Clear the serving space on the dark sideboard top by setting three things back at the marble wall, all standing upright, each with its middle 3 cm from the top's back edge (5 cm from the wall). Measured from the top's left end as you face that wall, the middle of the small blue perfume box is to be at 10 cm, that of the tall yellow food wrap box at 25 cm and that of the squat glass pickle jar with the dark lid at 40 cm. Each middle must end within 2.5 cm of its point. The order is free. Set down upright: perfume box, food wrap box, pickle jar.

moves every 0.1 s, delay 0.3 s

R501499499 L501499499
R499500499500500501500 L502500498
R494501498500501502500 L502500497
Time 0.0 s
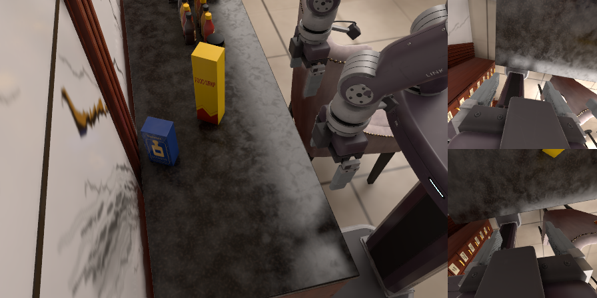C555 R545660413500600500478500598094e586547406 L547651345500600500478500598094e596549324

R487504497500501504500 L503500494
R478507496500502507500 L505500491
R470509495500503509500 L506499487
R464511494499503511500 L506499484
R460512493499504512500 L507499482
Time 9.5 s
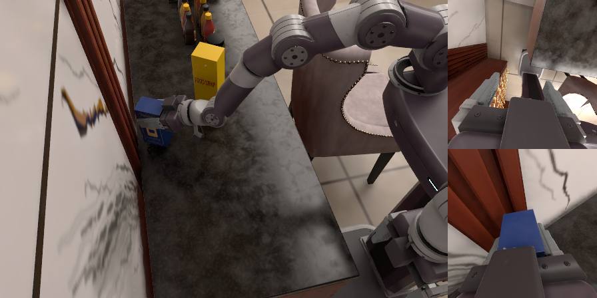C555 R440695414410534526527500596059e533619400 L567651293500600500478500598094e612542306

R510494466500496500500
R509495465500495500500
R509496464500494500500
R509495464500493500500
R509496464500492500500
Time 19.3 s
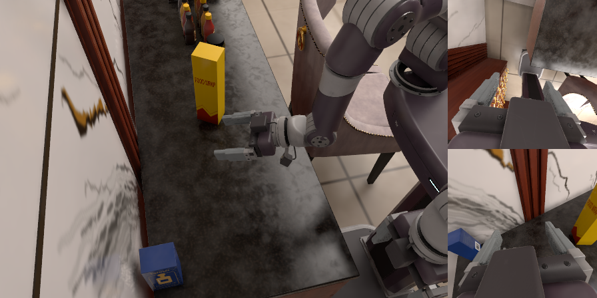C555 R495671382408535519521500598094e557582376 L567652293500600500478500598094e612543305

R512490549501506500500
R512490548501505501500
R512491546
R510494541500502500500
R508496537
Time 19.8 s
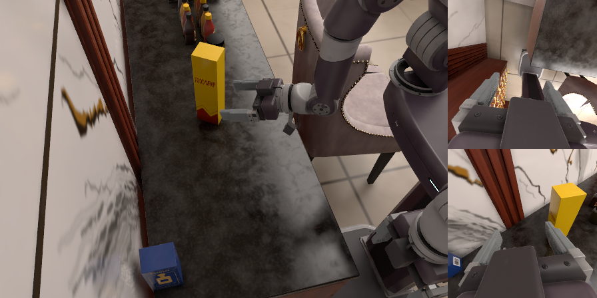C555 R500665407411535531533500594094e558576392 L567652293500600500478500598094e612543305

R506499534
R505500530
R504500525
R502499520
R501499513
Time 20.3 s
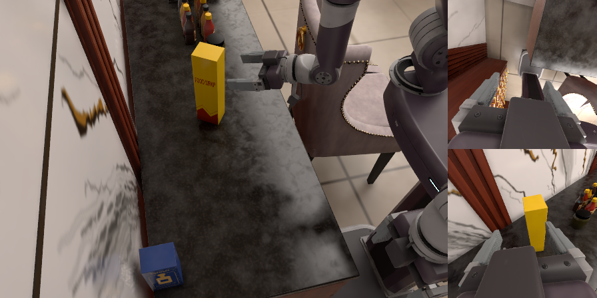C555 R504663429412534533535500594094e559575409 L567651293500600500478500598094e612543305

R500499507
R500499503
hold
hold
hold
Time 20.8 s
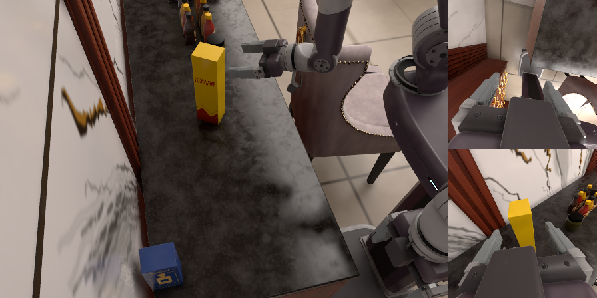C555 R504663436412534533535500594094e560575415 L567651293500600500478500598094e612543306

hold
R502499499
R502499498
hold
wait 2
R497501501
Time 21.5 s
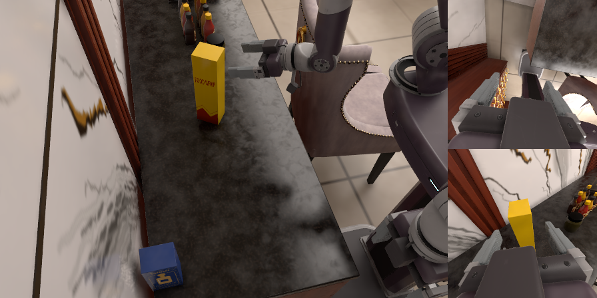C555 R504663435412534533535500594094e560575415 L567651293500600500478500598094e612543306

R492503502
R486505505
R482505507
R480507508
R480508508
R479509507
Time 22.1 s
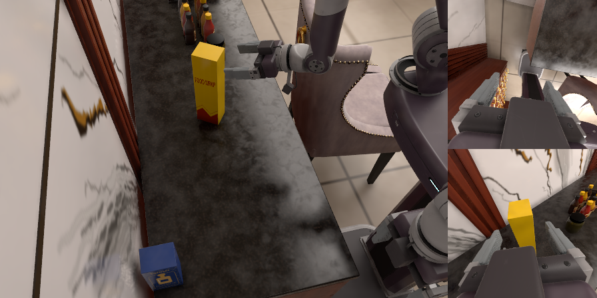C555 R499665437412534533535500594094e557577416 L567651293500600500478500598094e612543306

R479508507
R479508507
R481507506
R484506505
R487504504500499501500
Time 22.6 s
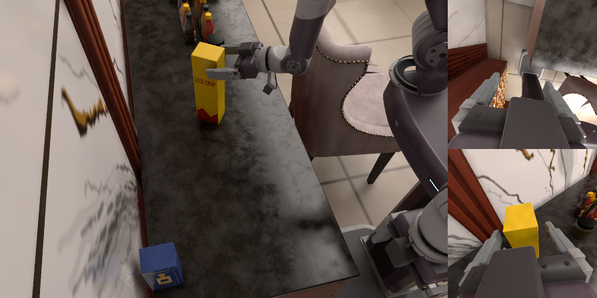C555 R486671442412534533535500594094e552584418 L567651293500600500478500598094e612543306

R491502503
R494501502
R498499501
hold
hold
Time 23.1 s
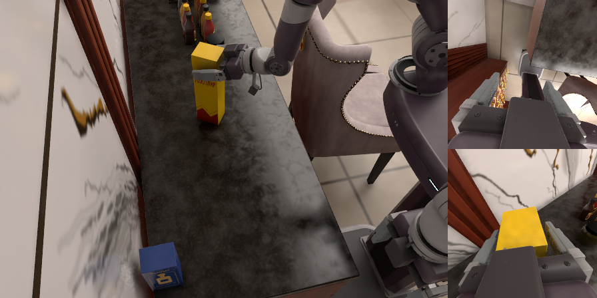C555 R478673444412534532534500594094e549588419 L567651293500600500478500598094e612543306

R501499499500500500493
hold
R501499500500500500493
hold
R501499500500500500493
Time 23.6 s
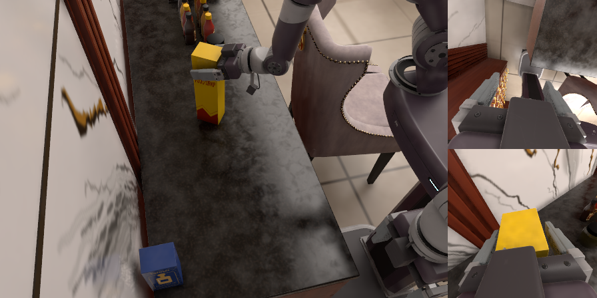C555 R478673444412534532534500594087e549588419 L567651293500600500478500598094e612543306

hold
R501499499500500500493
hold
R502498499500500500493
hold
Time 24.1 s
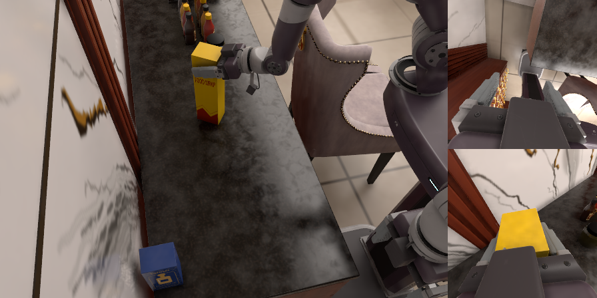C555 R478673444412534532534500594065e549588420 L567651293500600500478500598094e612543306

R501498500
hold
R501498500500500500493
R501498499500500500504
hold
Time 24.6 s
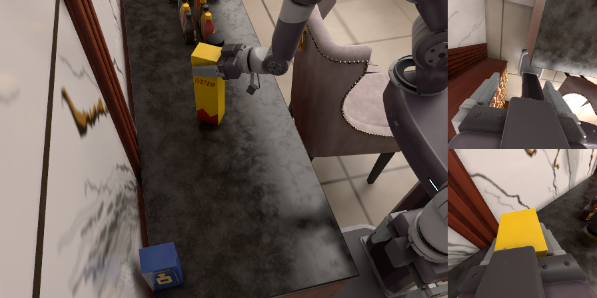C555 R478673444412534532534500594064e549588420 L567651293500600500478500598094e612543306

hold
hold
R502498500
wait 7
R501496498
R501493498
R501489497
R500486496
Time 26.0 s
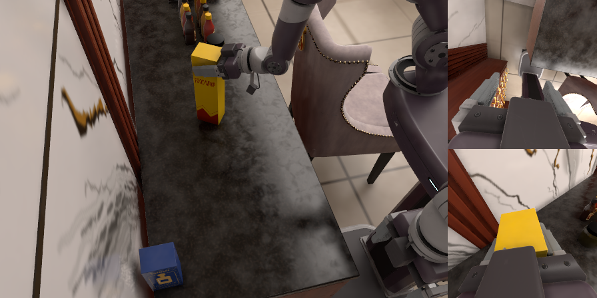C555 R478673444412534532534500594064e549587419 L567651294500600500478500598094e612543306

R499485491
R497484486
R495486480500499501500
R493487476500498501500
R492491472500497500500
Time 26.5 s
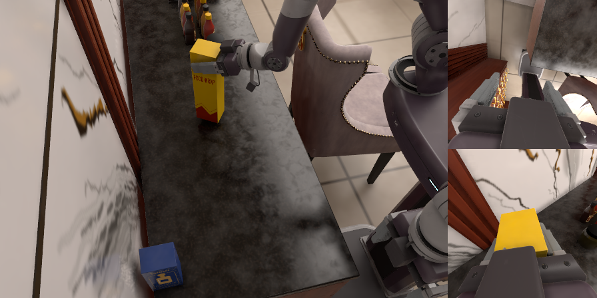C555 R478668441412535532535500594064e551582416 L567651294500600500478500598094e612543306

R491493468500495500500
R490494466500494501500
R489494465500493500500
R490496465500492500500
R492497466500491500500
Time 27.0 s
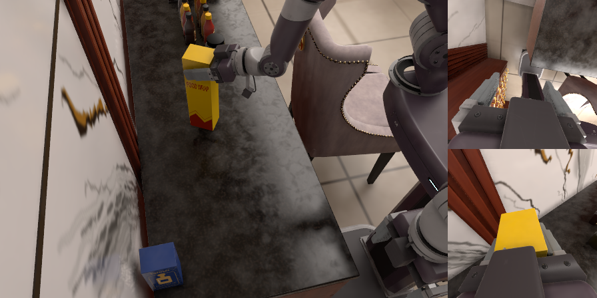C555 R472663425410534527528500596064e550579407 L567652293500600500478500598094e612543306

R492498466500490500500
R490498465500490500500
R490498464500490500500
R492498465500490500500
R492498464500490501500
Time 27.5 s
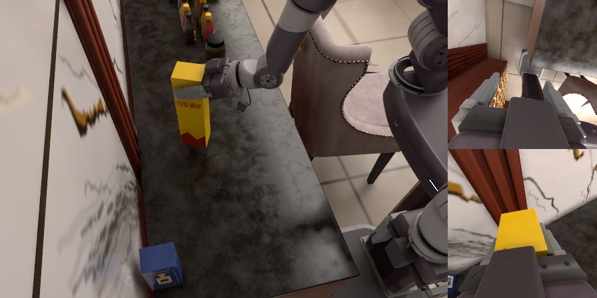C555 R466662406407534512513501599064e549580400 L567651293500600500478500598094e612542306

R492498463500490501500
R491498463501490500500
R491498466501491500500
R492498466500491500500
R492498465500492500500
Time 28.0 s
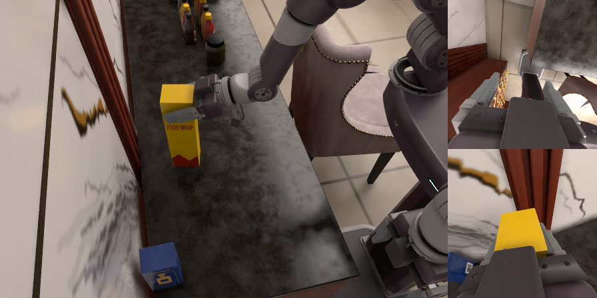C555 R461662388406534497497500600064e548582394 L567652293500600500478500598094e612542306

R491498466500493500500
R490498467500494500500
R491498468500495500500
R493498469500496500500
R492500471
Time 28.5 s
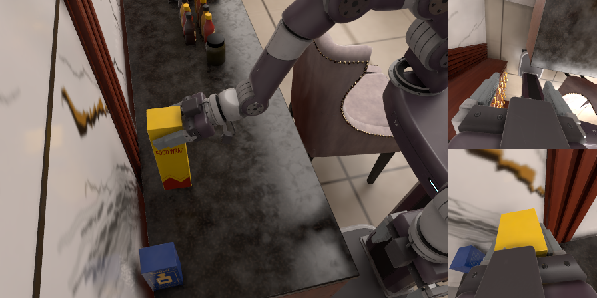C555 R455662368408534482481500598064e546585387 L567652293500600500478500598094e612542306

R491502473
R492503476
R493504478
R494507482
R495510487
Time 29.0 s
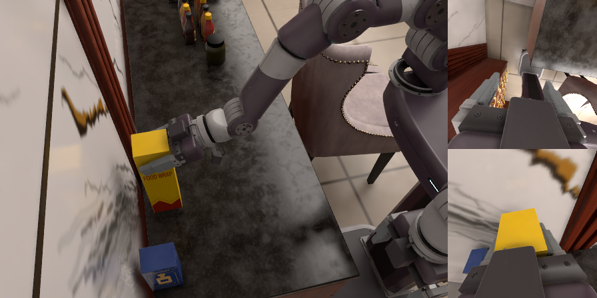C555 R450663353408534479478500598064e544590379 L567652293500600500478500598094e612542306

R497511493
R498510497
R500507500
R501504501
hold
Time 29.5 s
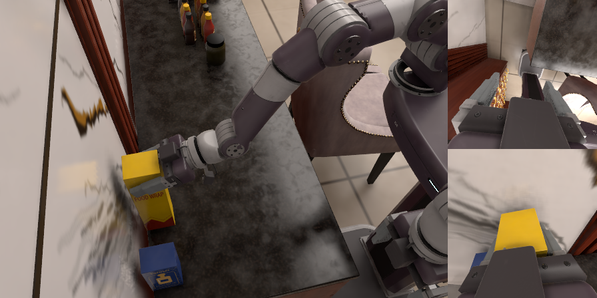C555 R446669345408534479478500598064e542598375 L567652293500600500478500598094e613542306

hold
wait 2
R501499501
R501499502
R501499502
hold
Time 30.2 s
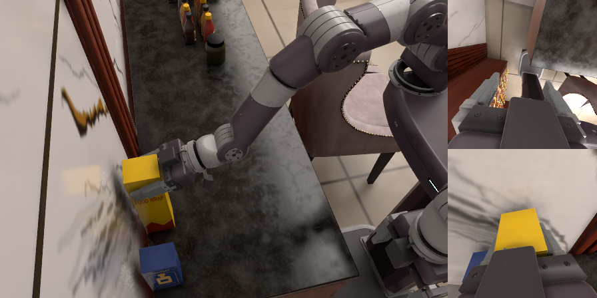C555 R446671345408534479478500598064e542599375 L567652293500600500478500598094e612542306

hold
hold
R502499501
R501501501
R501502501
R501502501
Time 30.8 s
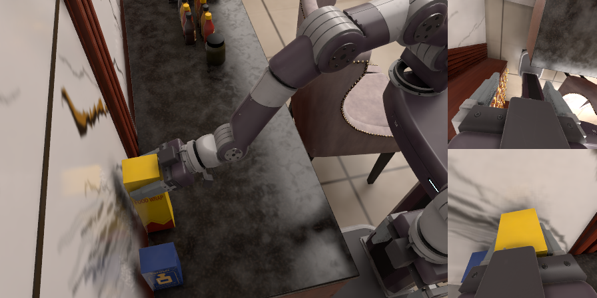C555 R446671346408534479478500598064e542599375 L567652293500600500478500598094e612542306

R502501501
R502500501
R502500501
hold
R501500501
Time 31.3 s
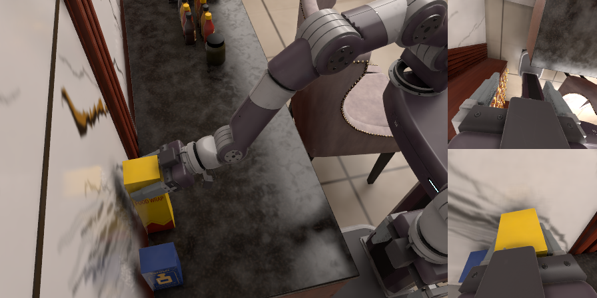C555 R446673346408534479478500598064e541600375 L567652293500600500478500598094e612542306

hold
R501500500
R502500500
R502500500
R502501501
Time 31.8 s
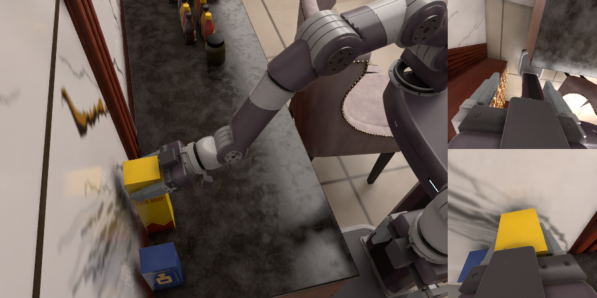C555 R446673346408534479478500598064e541601375 L567652293500600500478500598094e612542306

hold
R501499500
R501499500
hold
hold
hold
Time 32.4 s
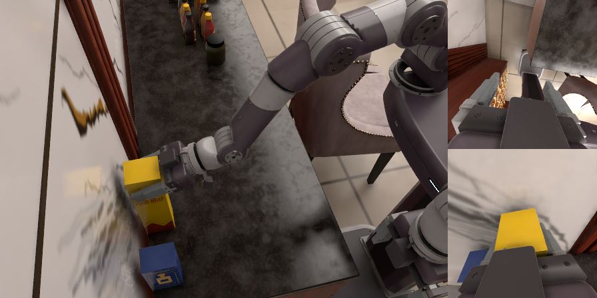C555 R446673346408534479478500598064e541601375 L567652293500600500478500598094e612543306

hold
R501499501500500500530
hold
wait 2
R503498501
R507497502
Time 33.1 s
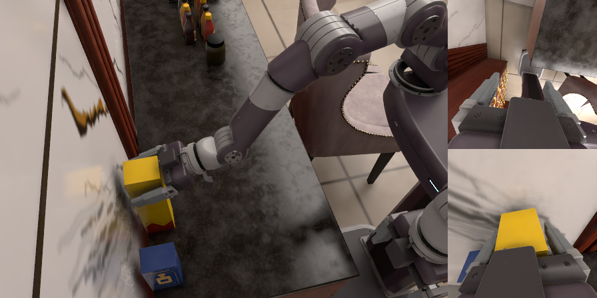C555 R446674346408534479478500598094e541601375 L567652293500600500478500598094e612542306

R511495503
R517492504
R522491506
R524489506
R525488505
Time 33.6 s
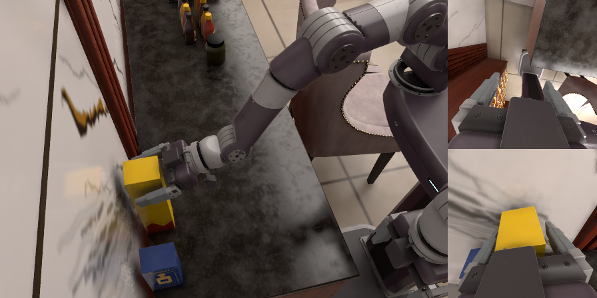C555 R449672347408534479478500598094e543597375 L567652293500600500478500598094e612542306

R526489506
R524490506
R519493504
R513496502
R506497501
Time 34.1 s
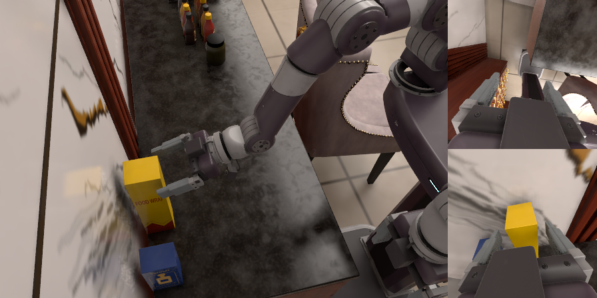C555 R463666350408534479478500598094e549587376 L567652293500600500478500598094e612543306

R502498501
hold
hold
R503499503
R506498507
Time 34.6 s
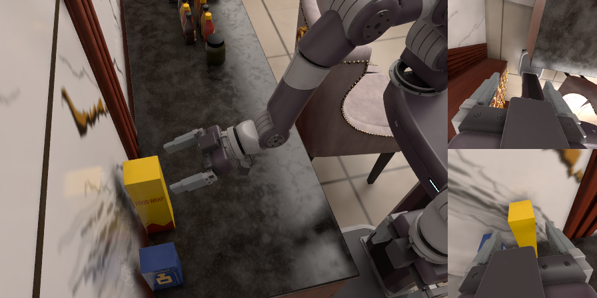C555 R466665351408534479478500598094e551585376 L567652293500600500478500598094e612543306

R509497514
R511496520500501500500
R513496526
R514497531499503499500
R513499537499504499500
R513501541500505499500
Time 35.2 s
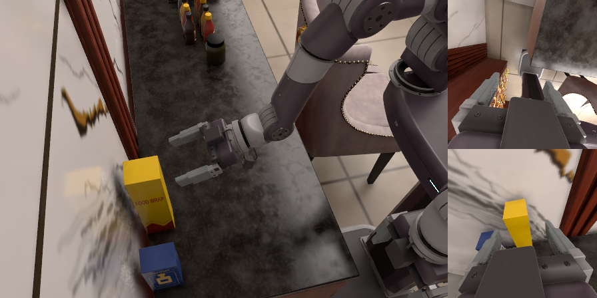C555 R470664357408534480479500598094e552582381 L567652293500600500478500598094e612543306

R512503544500506498500
R511505545499508498500
R510505546499509498500
R511507547500510497500
R510508547500510497500
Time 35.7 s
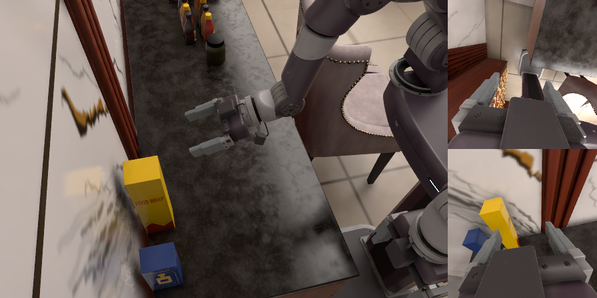C555 R478666381408537489488502599094e553579392 L567652293500600500478500598094e612543305

R510509545499511497500
R509510544499512496500
R509510544499512496500
R510509545500512496500
R510509546500512497500
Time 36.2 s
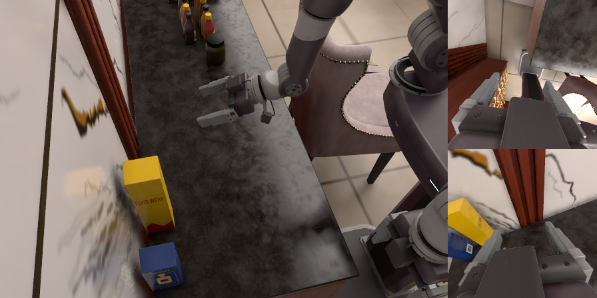C555 R483670405410542505507503600094e553579402 L567651293500600500478500598094e612543305

R511509546499512497500
R511509545499512496500
R511510545500513496500
R512511545500512496500
R514511544499512496500
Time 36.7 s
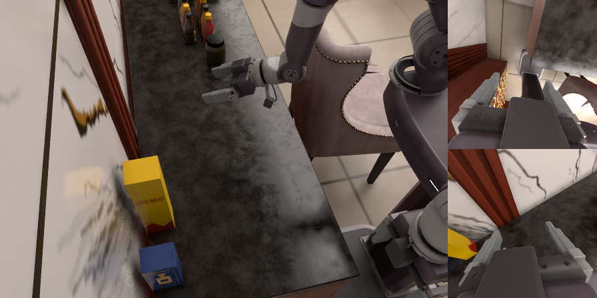C555 R488676430416549523528504596094e553581413 L567651293500600500478500598094e612543305

R515511544499512497500
R514512544500511497500
R512513543500510497500
R511513542499509497500
R511514541499508497500
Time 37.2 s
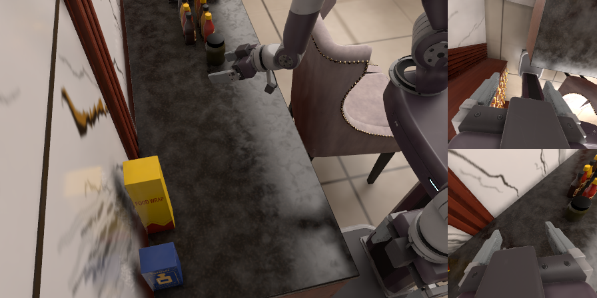C555 R493682451424554538546503589094e553585425 L567652293500600500478500598094e612543305

R511515540500507498500
R510515538500506498500
R508513536500505498500
R506512534500504499500
R505512531
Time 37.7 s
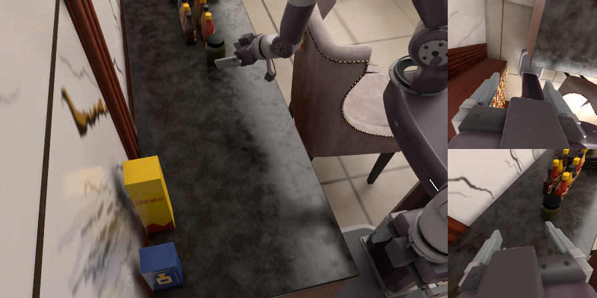C555 R499691474433558547559502581094e554592437 L567651294500600500478500598094e612543305

R505512528500502500500
R503511524
R501510521
R500508517501500500500
R500506513
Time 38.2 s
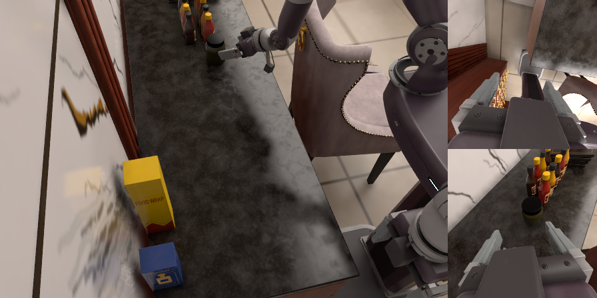C555 R501699493437559550563501578094e557600447 L567651294500600500478500598094e612543305

R500504508
R501502504
R501500501
hold
hold
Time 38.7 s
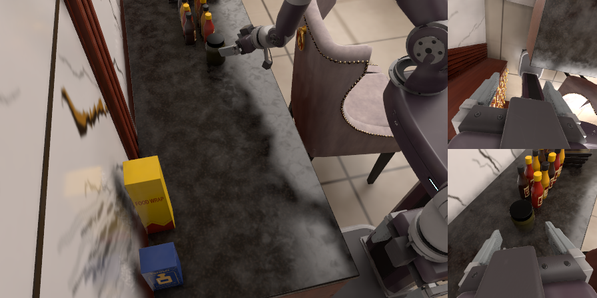C555 R501703499437559551563501578094e557605451 L567651294500600500478500598094e612543305

hold
hold
R501498498
R501498497
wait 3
R499501502
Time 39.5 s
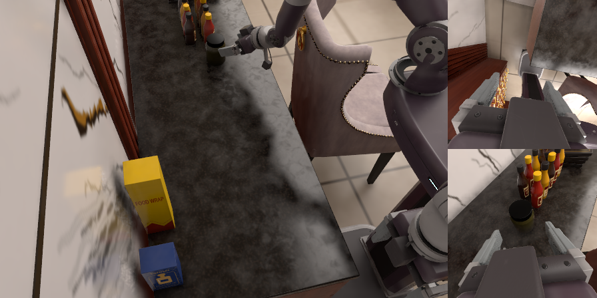C555 R501702499437559551563501578094e557605451 L567651294500600500478500598094e612543305

R497502504
R494504505
R491507507
R488510509
R487511510
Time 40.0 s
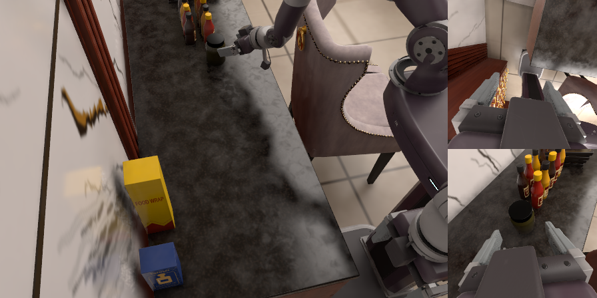C555 R499704501437559551563501578094e557607451 L567651294500600500478500598094e612543306

R487511511
R487511511
R487512510
R488512509
R489511508
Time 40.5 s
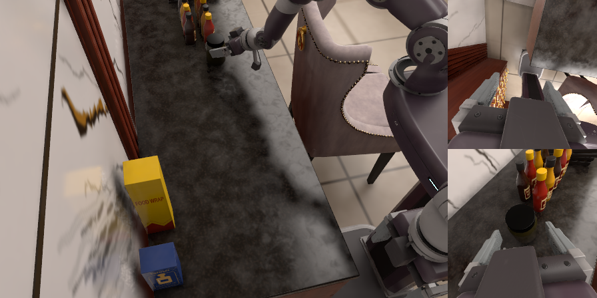C555 R491711507437559551563501578094e554617453 L567651294500600500478500598094e612543305

R490509508
R492507507
R495505505
R496502504
R498500503
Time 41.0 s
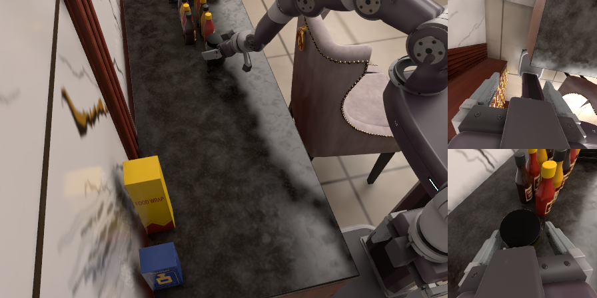C555 R484717512437559551563501578094e553628453 L567651294500600500478500598094e612543305

R499499501
hold
R501498499500500499500
R502498499500500499460
R501498499500500500460
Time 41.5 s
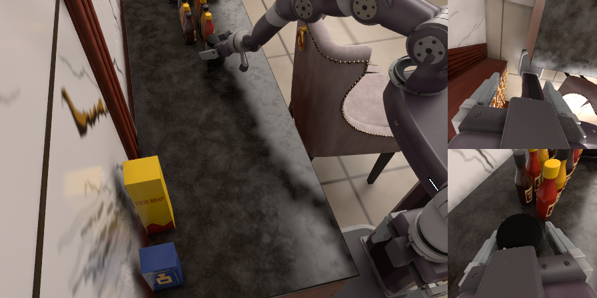C555 R483718513437559551563501578094e553631453 L567651294500600500478500598094e612543305

R501499499500500501460
R501499499501500500490
R501499499500500500490
R501499499500500500490
hold
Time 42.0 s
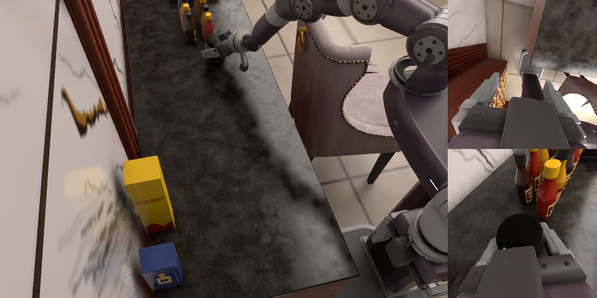C555 R483718513437559551563500578075e553631453 L567651294500600500478500598094e612543305

hold
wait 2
R502497499
R502494499
R500489498
R499484496
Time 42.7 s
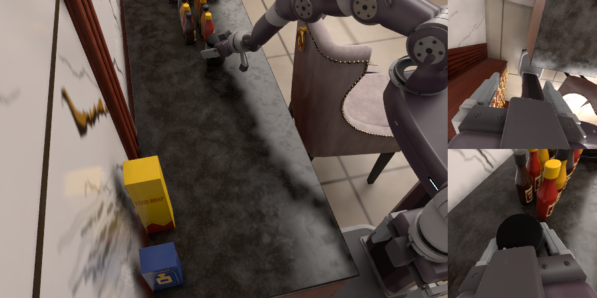C555 R483718513437559551563500578075e553631453 L567651294500600500478500598094e612543305

R498483490
R497483484
R495484479500499501500
R493486475500498500500
R491489471500497500500
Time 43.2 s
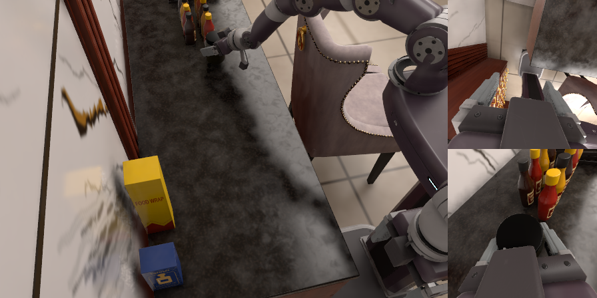C555 R483713510438559551563500578075e551623452 L567651294500600500478500598094e612543305

R491492468500496500500
R491494466500495500500
R490493466500495501500
R488495465500494501500
R486496465500492500500
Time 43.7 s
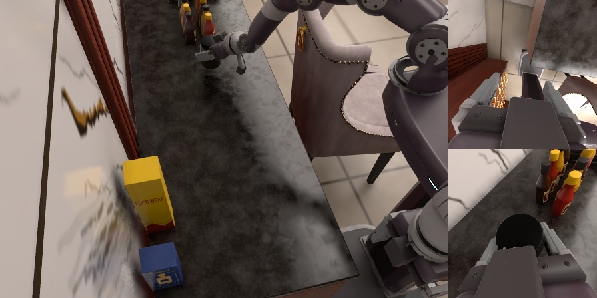C555 R478708496435559548559500581075e547616444 L567651294500600500478500598094e612543305

R487497464500491500500
R489496464500491500500
R489496464500491501500
R488496465500491501500
R488497464500490500500
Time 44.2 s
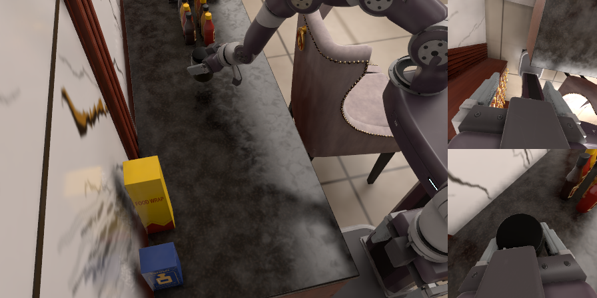C555 R471707477430559539548500588075e543613436 L567651294500600500478500598094e612543306

R489497463500489500500
R490497463500489500500
R491497462500489500500
R491497461500489501500
R490497462500490501500
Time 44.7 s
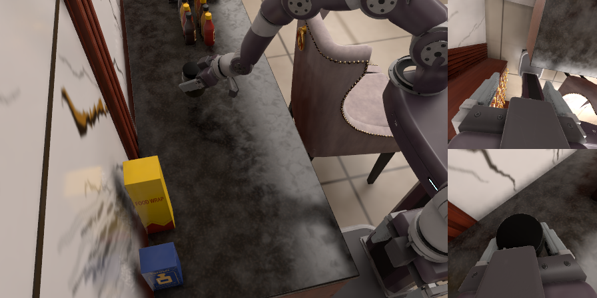C555 R464707456423559524530500595075e540612429 L567651294500600500478500598094e612542306

R490498462500490500500
R490497463500490500500
R489498464500490500500
R488499465500490500500
R489499464500491500500
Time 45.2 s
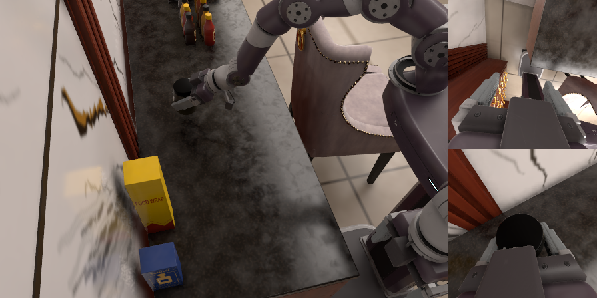C555 R458707436420559509512500599075e538612421 L567651294500600500478500598094e612542306

R491498464500491501500
R490497464500492501500
R489497464499493500500
R489499465500494500500
R491500467500494500500
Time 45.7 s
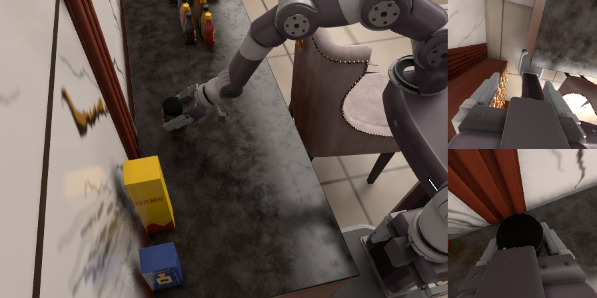C555 R451707417419559496495500600075e535615413 L567651294500600500478500598094e612542306

R490499469500495500500
R489499469500497501500
R490500469500498501500
R492501470
R493502474
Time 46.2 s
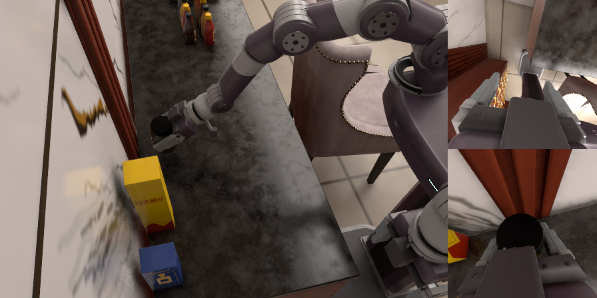C555 R445708401420559489486500599075e533619404 L567651293500600500478500598094e613542306

R495503479
R496506484
R496508487
R498509491
R499507494
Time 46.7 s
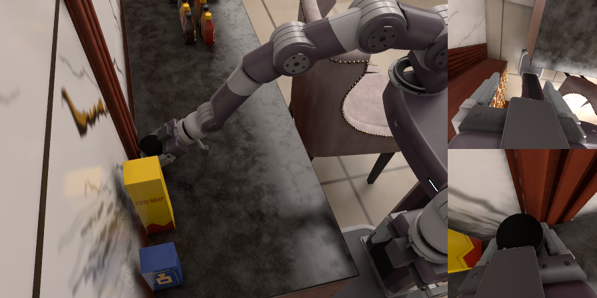C555 R440711386420559488485500599075e533625397 L567652293500600500478500598094e613542306

R500505497
R501503499
R501499500
hold
hold
